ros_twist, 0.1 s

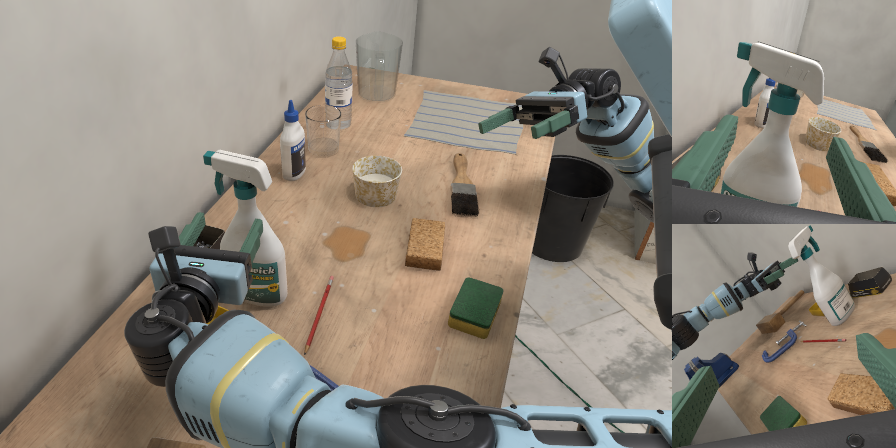R 400 -267 1104, 57 82 -9, 74 -55 -38, 110. L 718 130 1093, 19 -98 -1, -98 -19 1, 72. Camera 354 660 1594, 28 -73 -62, -93 -37 0

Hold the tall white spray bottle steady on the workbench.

right_twist: {linear: {x: 0.000, y: -0.001, z: 0.000}, angular: {x: 0.00, y: 0.00, z: 0.00}}
right_gripper: {position: 0.110}
left_twist: {linear: {x: 0.029, y: -0.149, z: -0.073}, angular: {x: 0.00, y: 0.00, z: 0.00}}
left_gripper: {position: 0.072}
